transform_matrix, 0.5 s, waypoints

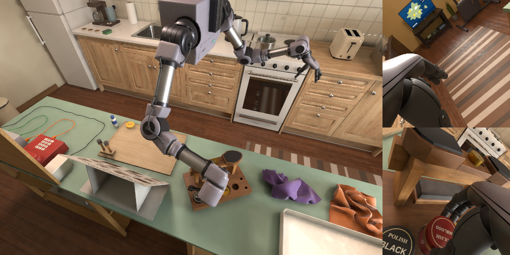R 329 -455 73, 0 1 -100, -8 100 1, 48, tips 15 14 124, 23 77 126, 5 77 126, -12 42 56, -28 40 51. L 592 425 256, 0 0 -100, -100 0 0, 96, tips 15 12 123, 26 -105 124, 5 -106 125, -16 -106 122, -40 -102 103. Base. Camera 427 -836 892, -33 61 -72, 89 46 -1
right matrix: -0.997 -0.077 0.003 0.329 -0.077 0.997 0.006 -0.455 -0.003 0.006 -1.000 0.073; gripper: 0.048; thumb: 0.015 0.014 0.124; index: 0.023 0.077 0.126; middle: 0.005 0.077 0.126; ring: -0.012 0.042 0.056; little: -0.028 0.040 0.051
left matrix: 0.000 -1.000 0.001 0.592 -1.000 0.000 -0.001 0.425 0.001 -0.001 -1.000 0.256; gripper: 0.096; thumb: 0.015 0.012 0.123; index: 0.026 -0.105 0.124; middle: 0.005 -0.106 0.125; ring: -0.016 -0.106 0.122; little: -0.040 -0.102 0.103
base: 0.000 0.000 0.000

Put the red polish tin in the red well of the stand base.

right matrix: -0.997 -0.077 0.004 0.328 -0.077 0.997 0.003 -0.455 -0.004 0.003 -1.000 0.060; gripper: 0.033; thumb: 0.016 0.034 0.121; index: 0.022 0.067 0.124; middle: 0.005 0.067 0.123; little: -0.027 0.040 0.051
